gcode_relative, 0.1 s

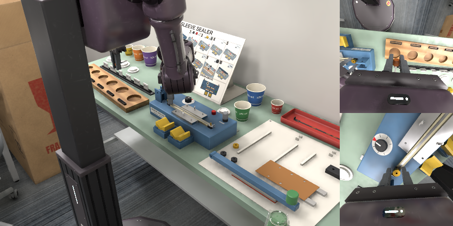R 343 70 83, 0 0 -100, -77 -64 0, 29. L 249 295 198, 0 0 -100, 5 100 0, 17. Base. Camera -479 -870 779, 56 65 -52, 73 -68 -6

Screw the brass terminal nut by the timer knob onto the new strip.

T1 G91 G1 X-0.4 Y0.1 Z0.0 A0.0 B0.0 C0.0 S0.0
T2 G91 G1 X0.0 Y0.0 Z0.0 A0.0 B0.0 C0.0 S0.0
